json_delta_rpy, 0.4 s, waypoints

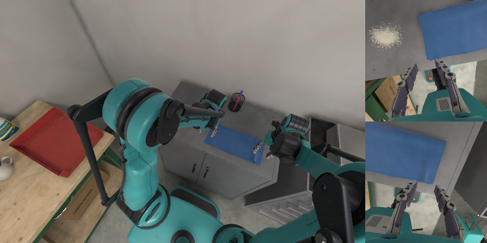R 458 -200 101, 0 0 -100, 2 -100 0, 49. L 452 85 101, 0 0 -100, 1 -100 0, 49. Camera 38 29 816, 49 23 -84, 43 -90 0

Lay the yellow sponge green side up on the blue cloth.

{"right": {"position": {"x": -0.2, "y": -6.8, "z": 9.1}, "rotation": {"roll": 0.0, "pitch": -0.1, "yaw": 0.0}}, "left": {"position": {"x": 1.9, "y": 8.7, "z": 0.8}, "rotation": {"roll": 0.0, "pitch": 0.0, "yaw": 2.0}}}
